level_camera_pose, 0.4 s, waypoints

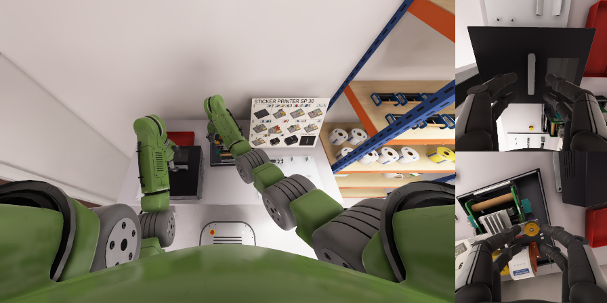R -54 710 486, 0 100 0, -98 0 20, 31, tips 18 -23 146, 18 24 147, -18 23 147, -18 -24 146. L -252 645 313, 0 100 0, 0 0 100, 46, tips 18 31 147, 18 -31 146, -18 -31 147, -18 31 146. Base. Head 0 60. Camera 827, 0 87 50, 100 0 0
R487677371500600500402500520031t500500500i500500500m500500500r500500500 L437661328500600500500500600046t500500500i500500500m500500500r500500500 B500500500 E500500

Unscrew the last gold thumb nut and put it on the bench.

R488677371500600501421500561031t500499500r500501500 Li500499500m500499500
